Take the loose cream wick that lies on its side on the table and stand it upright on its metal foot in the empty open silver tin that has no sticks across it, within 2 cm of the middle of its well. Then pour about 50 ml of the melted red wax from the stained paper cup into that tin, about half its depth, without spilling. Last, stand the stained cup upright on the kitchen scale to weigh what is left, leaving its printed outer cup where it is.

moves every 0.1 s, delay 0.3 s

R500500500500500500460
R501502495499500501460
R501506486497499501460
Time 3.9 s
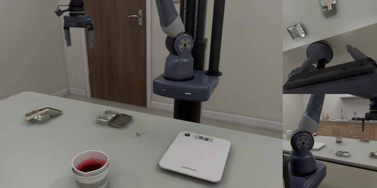C521 R433552528500600500409500542110e511472553

R502512473495498502460
R503519460493497504460
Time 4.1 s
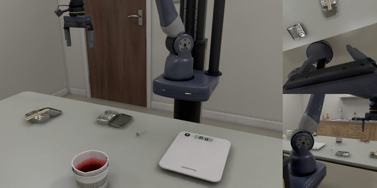C521 R433552527499600500409500542104e511472553

R507523451491497504460
R509524447490498504460
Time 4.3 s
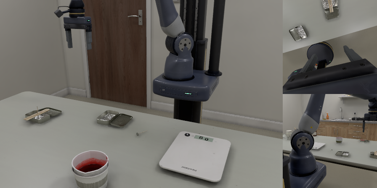C521 R433554523498600497409500541086e511472553

R512524445490499504460
R516523445489499504462
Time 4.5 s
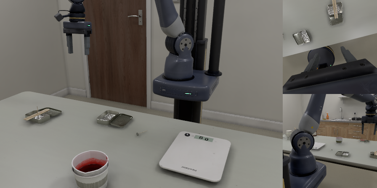C521 R434559513495600491408499539068e510472550

R519523445488500504500
R522522448489501503500
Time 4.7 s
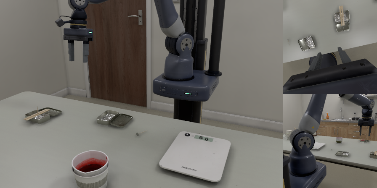C521 R436564502493598484407500538050e510473547

R525522449489501503500
R527522451489502503500
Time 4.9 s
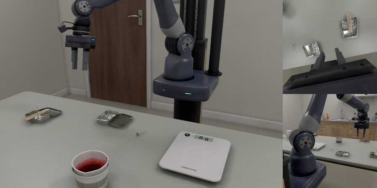C521 R440570489490597476407500537032e510474544

R531522453489503502500
R534522456489504502500
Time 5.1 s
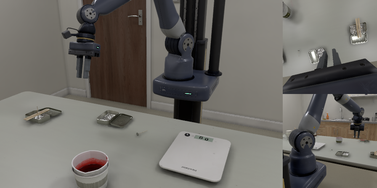C521 R445575478488594469408501538016e510475540

R537523459489506502500
R540523463489507503500
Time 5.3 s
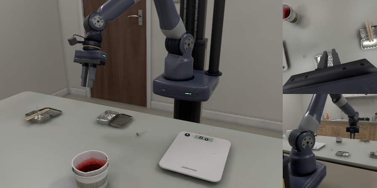C521 R451580467486591462408503540016e511476536

R543524468490508503500
R546525474491509504500
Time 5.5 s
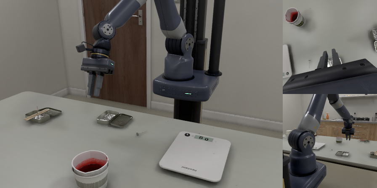C521 R459585458483588455410505543016e512477532

R547524483491510505500
R548524493492512507500
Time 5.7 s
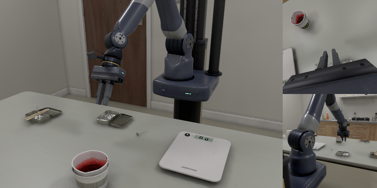C521 R468590450479583449412506547016e515478527

R545521504493513509500
R539517515495512511500
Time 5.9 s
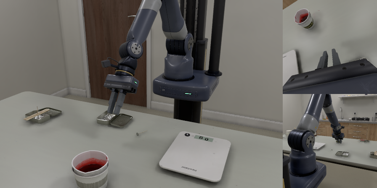C521 R478596445472579446415507553016e518480521

R528514517497509509500
R513514510498505505500
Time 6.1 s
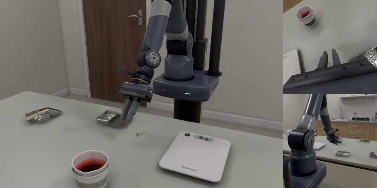C521 R489601444462574445421505561016e524482515

R503512504
R500506502
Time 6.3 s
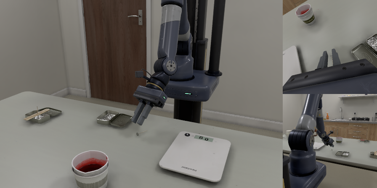C521 R497605448452569446426501567016e531484509

R500502502
hold
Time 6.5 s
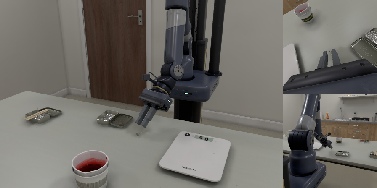C521 R499608450449567446428500569016e534487505

hold
hold
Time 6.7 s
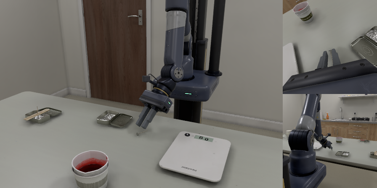C521 R499609450449567446428500569016e534488504

R500499500
R500500500
R500504501
R501509501500501501497
R501511500500501501509
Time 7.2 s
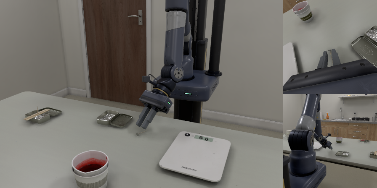C521 R499609450449567446428500569016e533488504

R502509500
R501505500500500500497
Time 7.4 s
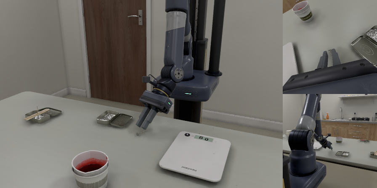C521 R499610450449567446428500569016e533489503

hold
hold
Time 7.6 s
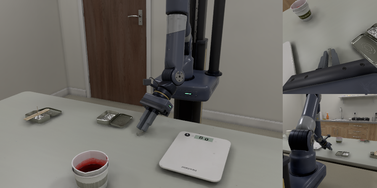C521 R499613450448567447428500570015e534491501

R500499501500500499497
hold
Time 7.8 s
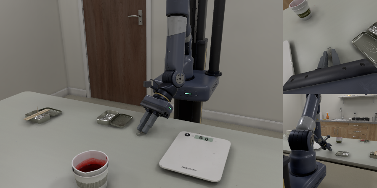C521 R500614450448567447428499570014e534492500

R499499501500500500497
hold
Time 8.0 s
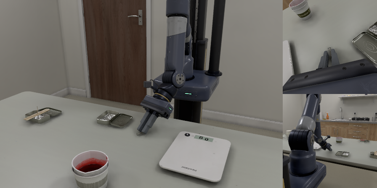C521 R500614450448567447428499570012e534493500

R500500501499500500497
hold
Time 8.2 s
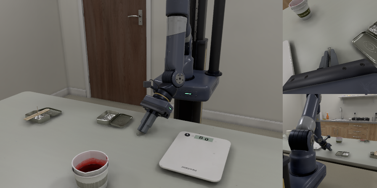C521 R500614450448567447428500570008e534492500

R500499501500500500500
R500495501
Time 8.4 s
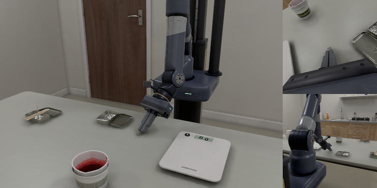C521 R500614450448567447428500570001e534492500

R500489501
R500484501
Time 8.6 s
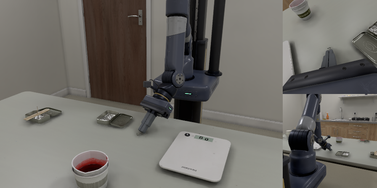C521 R500614450448567446428500570000e534492500

R500482500
R500485500
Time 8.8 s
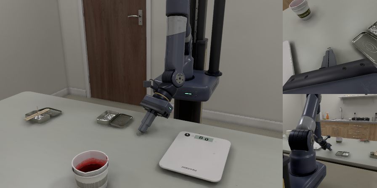C521 R500613450448567447429500570000e534492500

R500489501500500500509
hold
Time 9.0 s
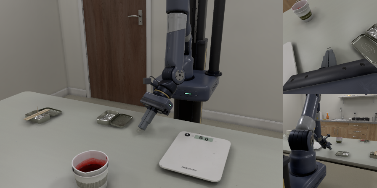C521 R500610450448567447428500570001e534489503

R500498501
hold
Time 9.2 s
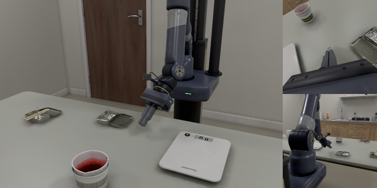C521 R500607450448567447428500570001e535487506

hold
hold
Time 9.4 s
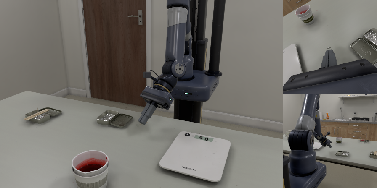C521 R500605450448567447428500570001e535486507

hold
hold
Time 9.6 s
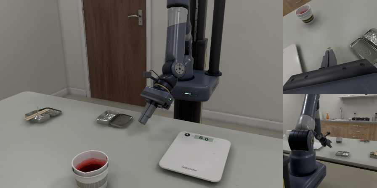C521 R500605450448567447428500570001e535486507

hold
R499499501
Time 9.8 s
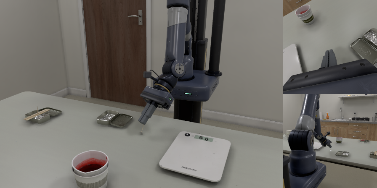C521 R500605450448567447428500570000e535486507

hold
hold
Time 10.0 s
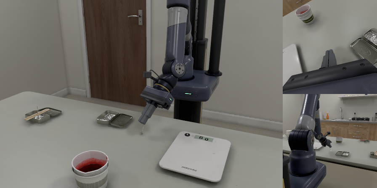C521 R500605450448567447428500570000e535486507

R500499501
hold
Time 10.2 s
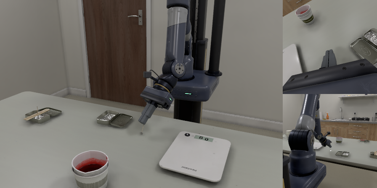C521 R500605450448567447428500570000e535486507

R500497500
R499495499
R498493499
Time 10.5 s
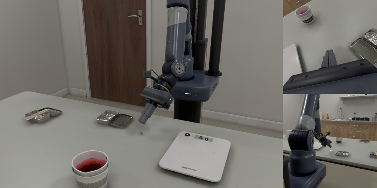C521 R500605450448567447428500570000e535485507

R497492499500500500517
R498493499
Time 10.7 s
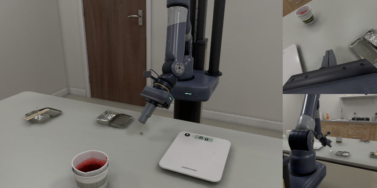C521 R500604450448567447428500570000e535485507

R498493499
hold
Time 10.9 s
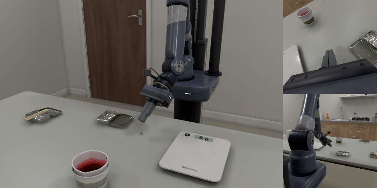C521 R499603449448567447428500570000e535484508

R499498500
hold
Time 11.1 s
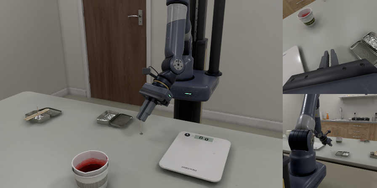C521 R499602449448567447428500570013e535483510

R500499501
hold
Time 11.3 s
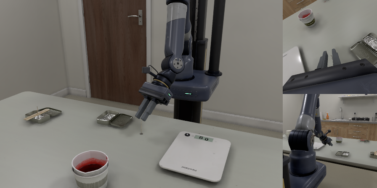C521 R499601449448567447428500570017e535483510

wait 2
R500504501
R500508501
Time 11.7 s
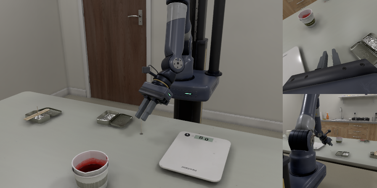C521 R499601449448567447428500570017e535483511

R500511500
R500512501500500500497
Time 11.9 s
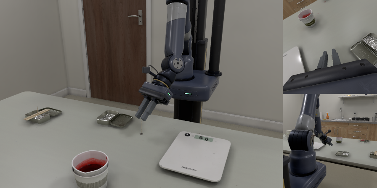C521 R499601449448567447428500570017e535483510

R500511501500500500508
R500509501500500500497
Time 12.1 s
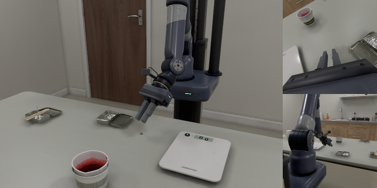C521 R499603449448567447428500570017e535484509

hold
hold
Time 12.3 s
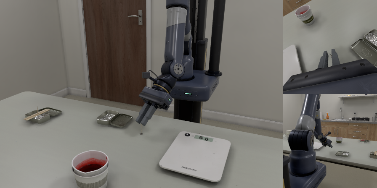C521 R499606449448567447428500570014e534486507

hold
R500500500500500500497
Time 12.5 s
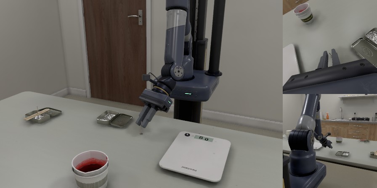C521 R499608449448567447428500570011e534487505

hold
R499499501499500500497
